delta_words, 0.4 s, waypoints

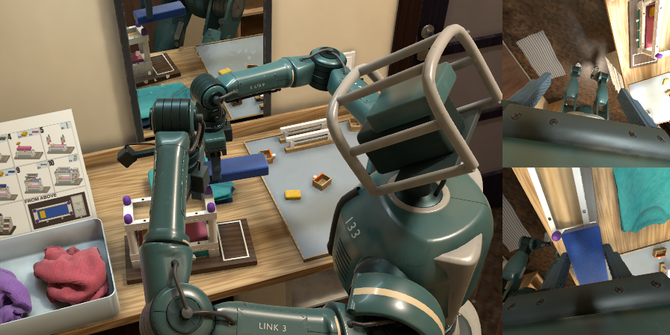R -100 953 1112, 1 100 0, -21 0 98, 55. L -125 771 768, 0 100 0, 28 0 96, 110. Base. Camera 1205, -1 65 76, 100 1 0

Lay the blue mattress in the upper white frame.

R left 109 up 33 near 41 cw 1 close 11 L right 0 tipaway 0
